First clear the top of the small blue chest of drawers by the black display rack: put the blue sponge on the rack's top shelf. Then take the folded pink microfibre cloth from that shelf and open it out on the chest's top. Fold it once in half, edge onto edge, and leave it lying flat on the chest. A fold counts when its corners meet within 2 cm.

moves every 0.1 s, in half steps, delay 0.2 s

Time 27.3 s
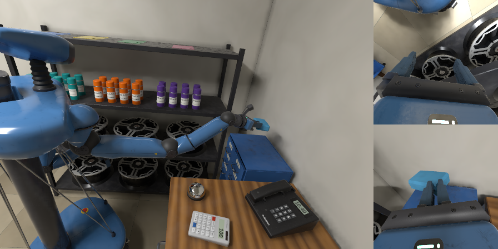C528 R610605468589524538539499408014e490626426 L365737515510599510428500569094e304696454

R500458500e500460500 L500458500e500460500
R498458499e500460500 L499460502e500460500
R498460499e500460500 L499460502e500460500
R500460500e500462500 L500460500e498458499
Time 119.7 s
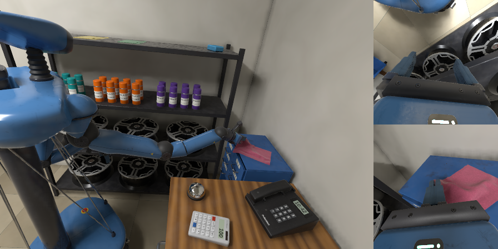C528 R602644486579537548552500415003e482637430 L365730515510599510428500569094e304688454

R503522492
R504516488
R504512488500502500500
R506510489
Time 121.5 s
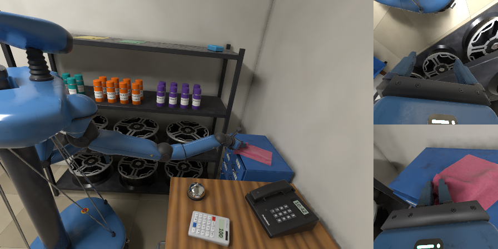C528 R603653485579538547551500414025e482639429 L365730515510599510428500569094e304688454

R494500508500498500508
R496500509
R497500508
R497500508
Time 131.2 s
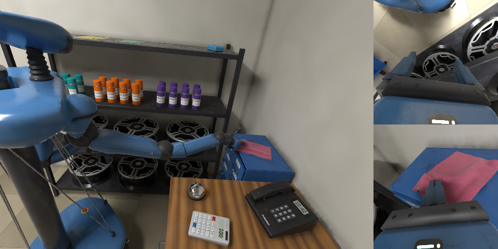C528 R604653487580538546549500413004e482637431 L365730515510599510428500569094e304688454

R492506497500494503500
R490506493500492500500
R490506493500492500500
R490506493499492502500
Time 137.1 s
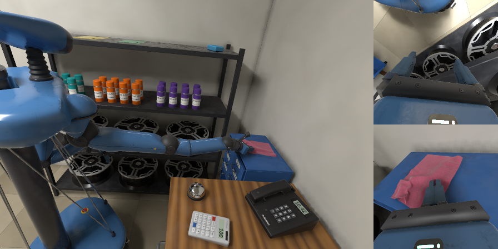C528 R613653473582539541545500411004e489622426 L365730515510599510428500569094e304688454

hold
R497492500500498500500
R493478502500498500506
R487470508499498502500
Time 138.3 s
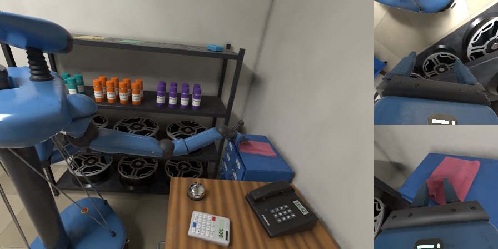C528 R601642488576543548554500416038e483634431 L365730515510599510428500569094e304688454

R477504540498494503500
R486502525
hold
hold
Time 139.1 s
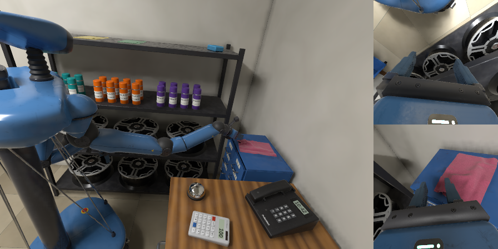C528 R597644495574546550556500417044e482634435 L365730515510599510428500569094e304688454

R512512477496506509500
R506508485496504505500
hold
hold
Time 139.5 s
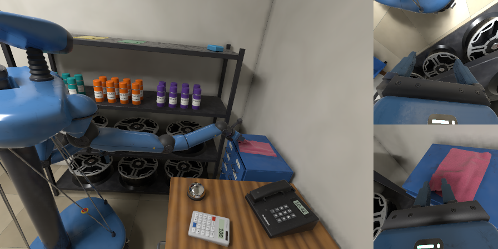C528 R600646491573551545552501415030e484630434 L365730515510599510428500569094e304688454

hold
R500498500
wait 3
R504512495500500500497
R507524490
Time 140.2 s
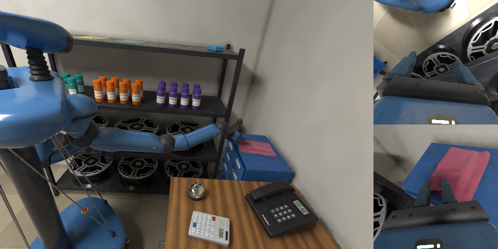C528 R600646491573552545552500415030e484629434 L365730515510599510428500569094e304688454

R507526490
R505520494500502500500
R501516496
R498512499
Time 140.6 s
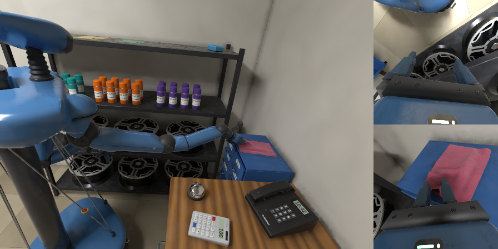C528 R601650489573552545552501415030e484629433 L365730515510599510428500569094e304688454

hold
R500502500
R500500500500500500473
hold
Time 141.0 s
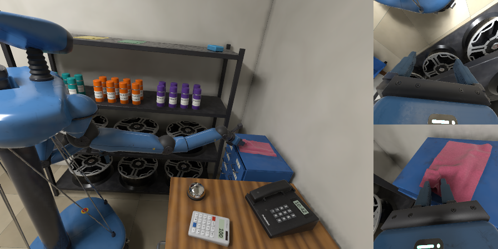C528 R601653489573552544551500414027e484630433 L365730515510599510428500569094e304688454

hold
hold
hold
hold
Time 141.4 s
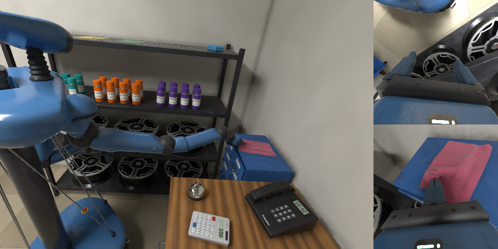C528 R601653489573552544551500414002e484630433 L365730515510599510428500569094e304688454

R500498500
R498492499
R495484496
R494480495
R494480495
R497486498
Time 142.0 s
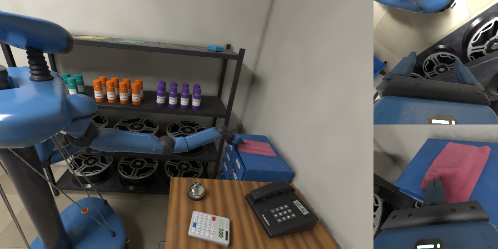C528 R600651488573552544551500414002e484631433 L365730515510599510428500569094e304688454

hold
hold
hold
R494488488500492500500
R490482477500484500500
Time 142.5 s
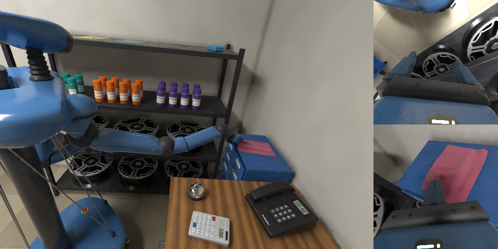C528 R600649488573552544551500414002e484632433 L365730515510599510428500569094e304688454

R486490469500482500500
R483502470500482500500
R483510470500482500500
R483512472500484500500
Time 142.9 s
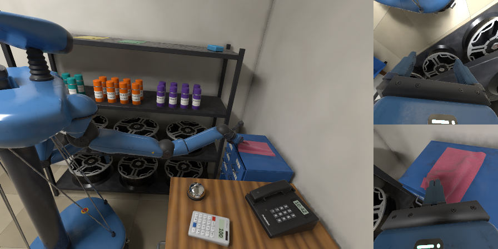C528 R597646483568552551560500420002e484637427 L365730515510599510428500569094e304688454

R490508483500490500500
R496502495
hold
hold
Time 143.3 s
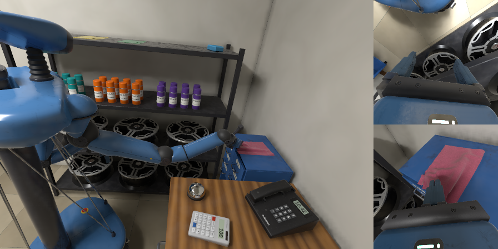C528 R595649478563552558567500426002e483640423 L365730515510599510428500569094e304688454

R500498500500498500520
hold
R500500497500500500500
R500500500
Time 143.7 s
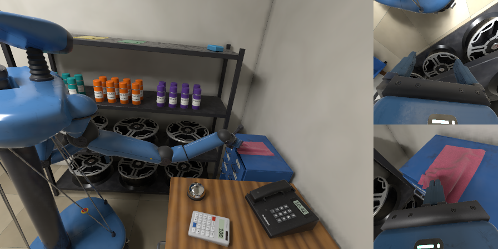C528 R594649478563552558568500426002e483640423 L365730515510599510428500569094e304688454

R498498499
R488490489496498492500
R477482478492496484504
R471484478485494476500
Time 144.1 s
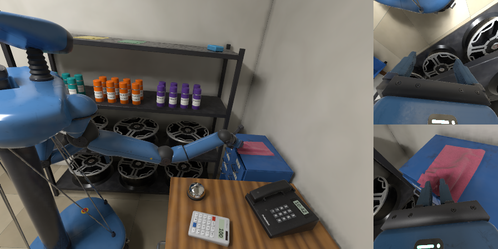C528 R594648478563552558568500426022e483640423 L365730515510599510428500569094e304688454

R471488485477490468500
R470496497461484455500
R472502504448480446500
R474504508433476439500
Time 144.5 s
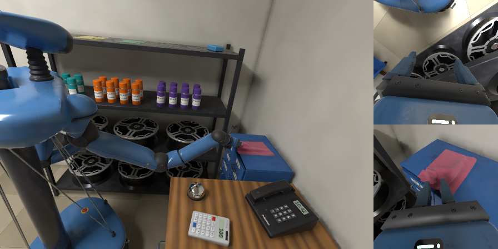C528 R589645474569547555569480431026e478651422 L365730515510599510428500569094e304688454

R478504509421474435503
R484506511417474437500
R488508513417476440500
R491508516415478443500
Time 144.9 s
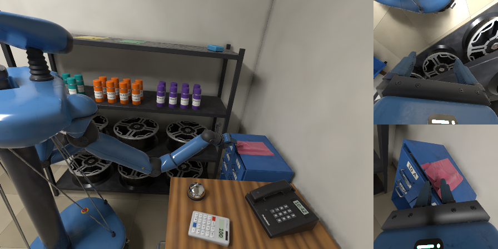C528 R583646476580538546553419476026e468662425 L365730515510599510428500569094e304688454

R492510517410480447504
R492512517407480450500
R493514520406482452500
R494512521405482453500
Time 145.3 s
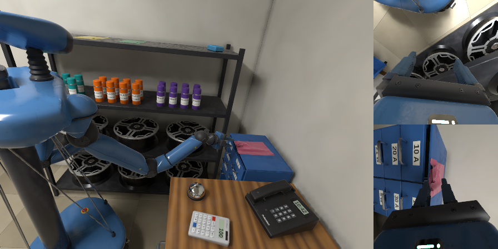C528 R581648478587531538519408534030e464665428 L365730515510599510428500569094e304688454

R496512519403484456500
R496510515402486461500
R498510513401486465500
R499508512401486468500
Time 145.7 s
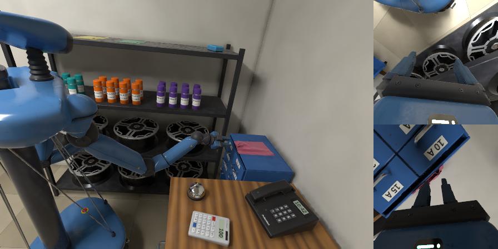C528 R580651483593524528482464591030e460667432 L365730515510599510428500569094e304688454

R500508513402488471500
R500508513402488474500
R500508510402488474500
R501506508402488476500
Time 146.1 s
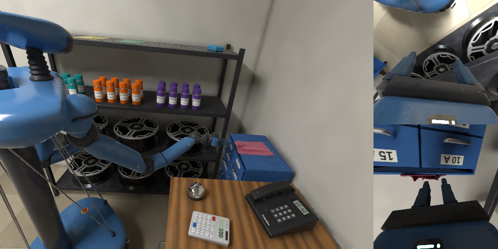C528 R579653486596521520473540587030e459667435 L365730515510599510428500569094e304688454

R502508507402490481500
R504506508403490482500
R504506508409490484500
R502502504443494492500
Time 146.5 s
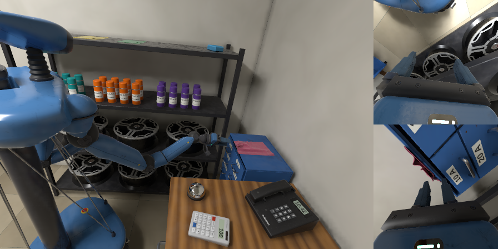C528 R580655488597518514478592532030e459665437 L365730515510599510428500569094e304688454

R500500500480498497500
hold
hold
R519490502502502501493
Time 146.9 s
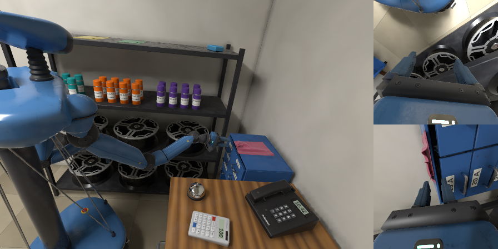C528 R580655489598517512483599498030e459665438 L365730515510599510428500569094e304688454

R538482503502504501492
R538482503
R526492502
R522496501
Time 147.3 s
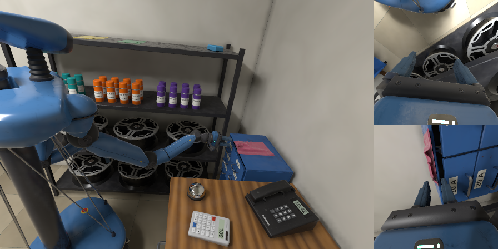C528 R585653489598517510483598498030e462660440 L365730515510599510428500569094e304688454

R520498500
R514490501
R507484500
R504482501
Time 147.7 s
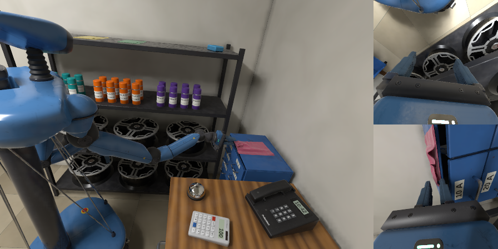C528 R590652489598517510483598499022e466655441 L365730515510599510428500569094e304688454

R506484499
R510488500
R513494502
R509496502
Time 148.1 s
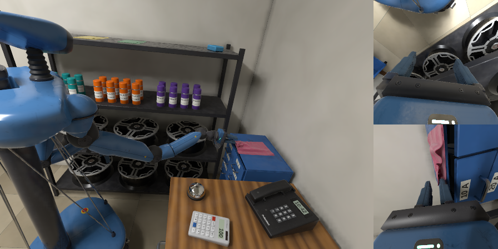C528 R592649490598518510482598499022e468653441 L365730515510599510428500569094e304688454

hold
hold
hold
hold
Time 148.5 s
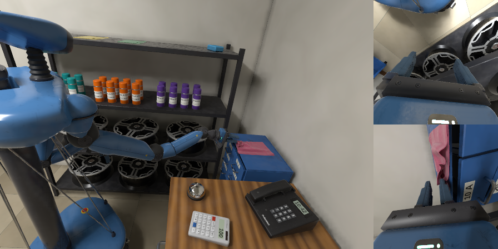C528 R593648490598518510482598499022e469651442 L365730515510599510428500569094e304688454

hold
R499500502
hold
R500500500
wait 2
R500504500
R497508500500500500492
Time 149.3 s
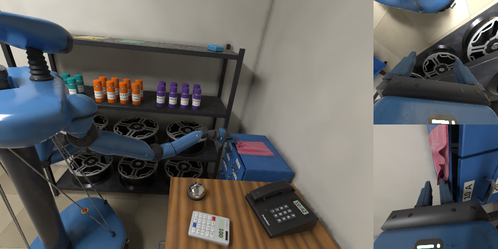C528 R593648490598518510482598499022e469651442 L365730515510599510428500569094e304688454

R497510500
R500510500
R500508500
R498504499
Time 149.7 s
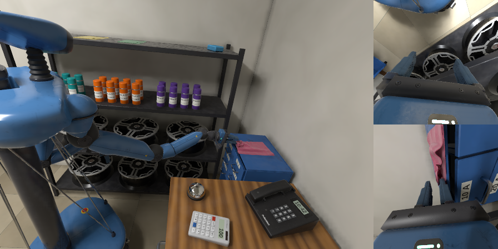C528 R593650490598518510482598499021e469651442 L365730515510599510428500569094e304688454

R498502499
hold
hold
R500500500500500500486
hold
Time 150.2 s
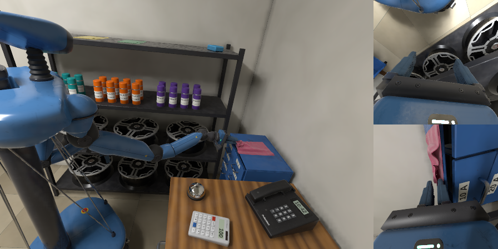C528 R593651490598518510482598499014e468652442 L365730515510599510428500569094e304688454

hold
R499498502
R502490507504498501500
R505480514510496500500
R510476513513494500500
R513478510516492502500
R521474506521490506500
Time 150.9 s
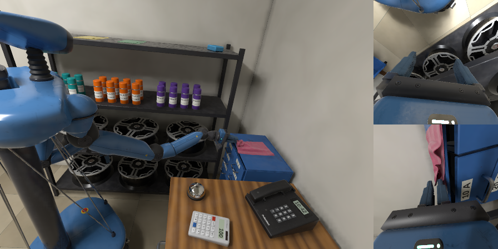C528 R594649492598517513482598503002e470650442 L365730515510599510428500569094e304688454

R528474503524488508500
R533470500528488509500
R536468499532492511500
R536466492533496513500
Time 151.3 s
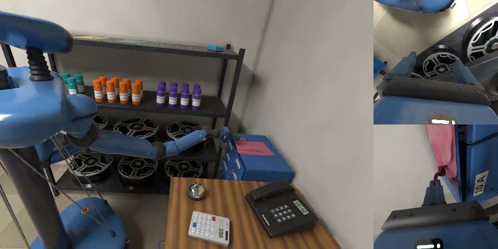C528 R598644493596518522479596515001e473646441 L365730515510599510428500569094e304688454

R535464487533498513500
R535464477533502513500
R533464470530504513500
R520478477520502507500
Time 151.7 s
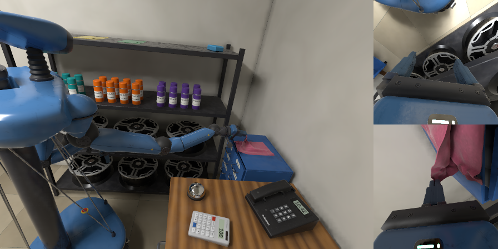C528 R606637491593519530470588537001e480635438 L365730515510599510428500569094e304688454

R506492492508500503500
hold
hold
hold
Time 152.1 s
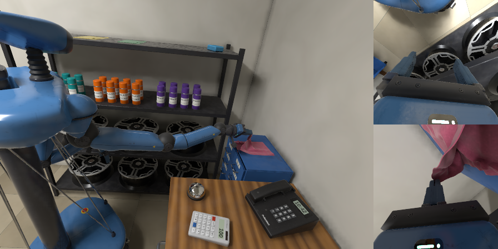C528 R611632487593520532465579551001e483628436 L365730515510599510428500569094e304688454

R506482489520506507500
R513466480540512513500
R515462474546516515500
R513468472546516515500
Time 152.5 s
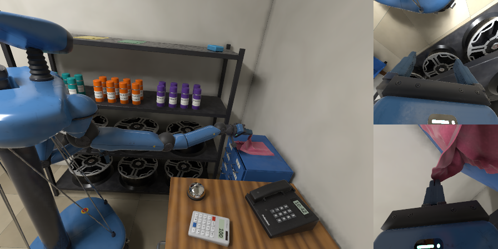C528 R611631486593520531465575556001e484628436 L365730515510599510428500569094e304688454

R515470471549516515500
R514474468551516516500
R515476464551516516500
R515478461552518514500
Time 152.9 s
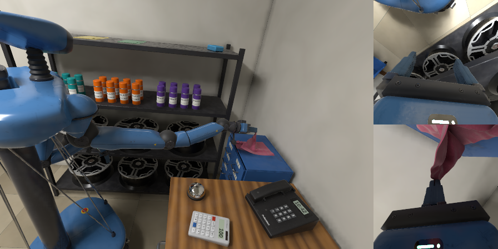C528 R614623480594520527466546582001e486623434 L365730515510599510428500569094e304688454

R511482458553520513500
R511484456555520514500
R515486451556520512500
R513486452552520511500
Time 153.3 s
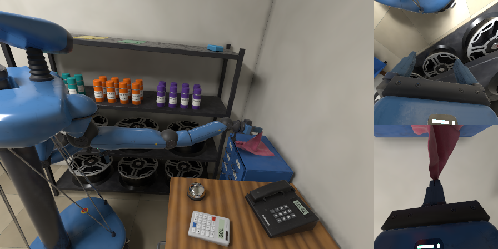C528 R617619472595520523476506597001e487621431 L365730515510599510428500569094e304688454

R507494470532512507500
hold
hold
R499498502500500500500
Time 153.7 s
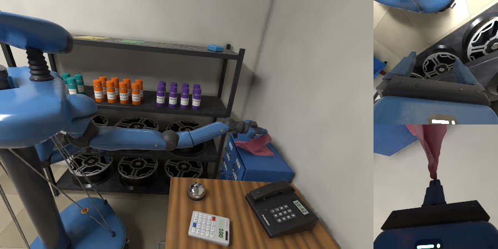C528 R620617463596520517489470595001e489620428 L365730515510599510428500569094e304688454

hold
hold
hold
hold
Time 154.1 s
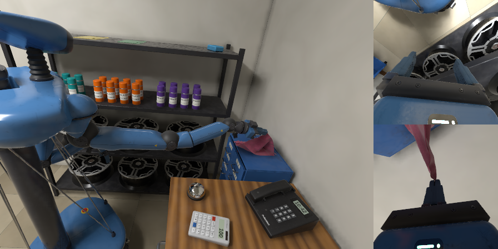C528 R620617463596520517489470595001e488620428 L365730515510599510428500569094e304688454

R506514479521506508500
R511530458541512516500
R512536451544514518500
R511536453544514518500
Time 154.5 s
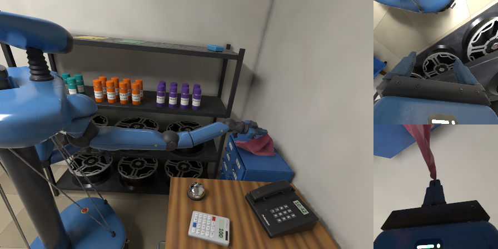C528 R620618461596522517492464593001e489620428 L365730515510599510428500569094e304688454

R508534453542516517500
R504534455540518517500
R501536453540518517500
R498536453541518516500
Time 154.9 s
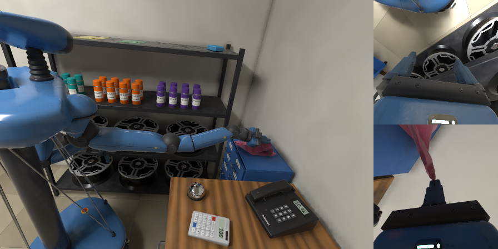C528 R623626451595529515508435576001e490621423 L365730515510599510428500569094e304688454

R496538449539518515500
R492538451538520513500
R488536456535520514500
R485534461532520514500
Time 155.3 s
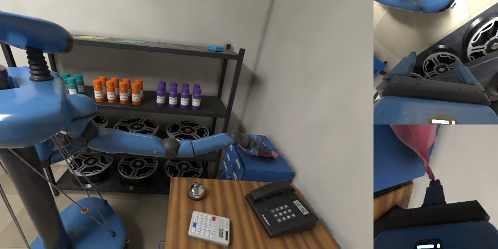C528 R622635439592537511527416547001e490627417 L365730515510599510428500569094e304688454

R480530473526518512500
R476526482522516511500
R469522484520516510500
R462520487516516509500
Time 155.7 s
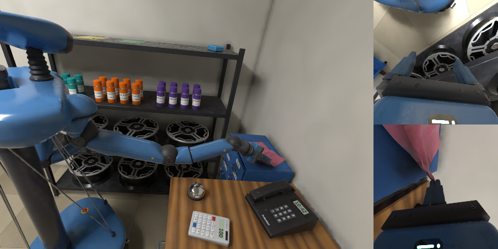C528 R619642432590542508540411525001e488633415 L365730515510599510428500569094e304688454

R456520492513514510500
R454516495508512509500
R470508497504508505500
hold
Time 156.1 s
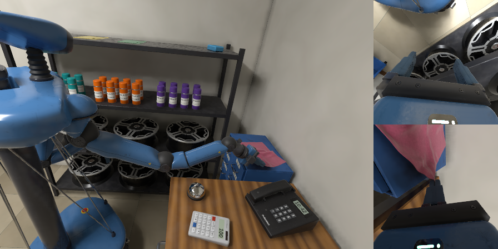C528 R611646429588548503548413508001e484643414 L365730515509599510428500569094e304688454

hold
hold
hold
hold
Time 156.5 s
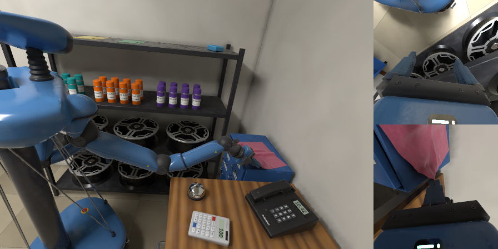C528 R607648429587550501550414505001e482646415 L365730515510599510428500569094e304688454

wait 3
R485506496504506505500
R473516492504512511500
R467520490503514512500
R467520490503514512500
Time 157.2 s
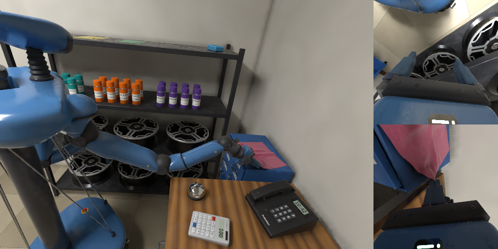C528 R605649428585552500552415502001e481648415 L365730515510599510428500569094e304688454

R467522490503514512500
R469518491502514511500
R480510493501508508500
R494504498
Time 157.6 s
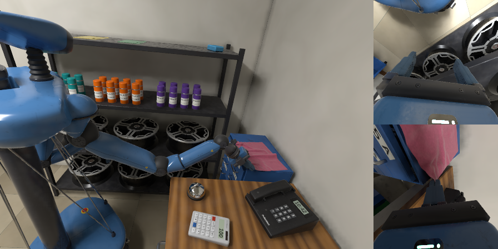C528 R598653427581559493559419495001e479650416 L365730515510599510428500569094e304688454

R500500500
hold
hold
R500500500500500500525
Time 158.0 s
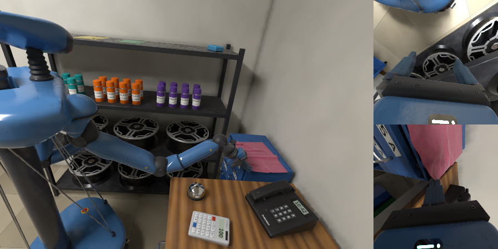C528 R596654426578562491561421493001e479651417 L365730515510599510428500569094e304688454

hold
hold
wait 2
R497506500499500502500
hold
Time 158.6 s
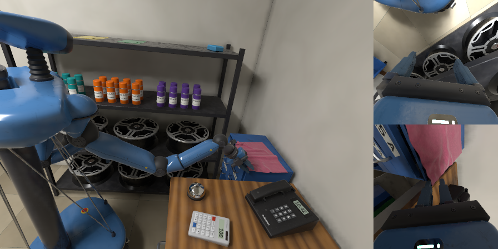C528 R596653426579561491561421492025e479651416 L365730515510599510428500569094e304688454

R488500506499502502500
R474494511500504500500
R464488521501502498500
R464484525499500494500
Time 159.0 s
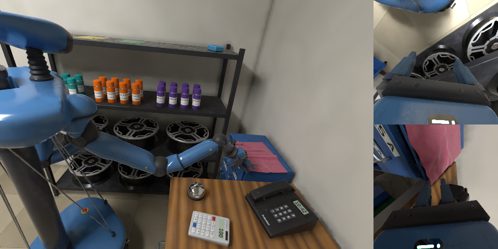C528 R595653426578561489561421492026e478653418 L365730515509599510428500569094e304688454

R463486542497498490500
R460490563498494486500
R464492578497490480500
R470494585498490479500
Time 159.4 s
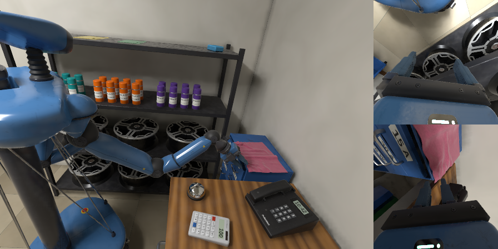C528 R586650434582557490556418493026e471659422 L365730515510599510428500569094e304688454

R477498593500490480500
R481504598500488480500
R486510602500488480500
R489512604500488480500
